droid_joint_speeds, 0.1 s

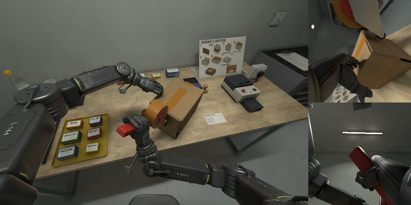R joints 24 18 -79 110 -120 -62 147, 360 100 1208, 64 71 30, 3 -41 91, 0, tips 17 45 92, 18 32 69, 4 26 68, -6 18 64, -14 22 72. L joints 80 25 -93 65 136 -49 -108, 602 3 1079, 38 -36 -85, 45 88 -17, 73, tips 13 3 104, 18 -82 106, 3 -82 105, -11 -82 103, -23 -82 89. Torso joints 869. Base. Head 0 49. Camera 129 1 1536, 66 0 -75, 0 -100 0

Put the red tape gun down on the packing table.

[0.03, 0.04, 0.08, 0.11, 0.10, 0.10, -0.10, 1.00, 0.000, 0.000, 0.000, 0.000, 0.000, 0.000, 0.000, 0.000, 0.000, 0.000, 0.000, 0.000, 0.000, 0.000, 0.000, 0.00, 0.00, 0.00, 0.00, 0.00, 0.00, 0.00, 0.28, 0.000, 0.000, 0.000, 0.000, 0.000, 0.000, 0.000, 0.000, 0.000, 0.000, 0.000, 0.000, 0.000, 0.000, 0.000, 0.000, 0.000, 0.000, 0.00, 0.00, 0.00]
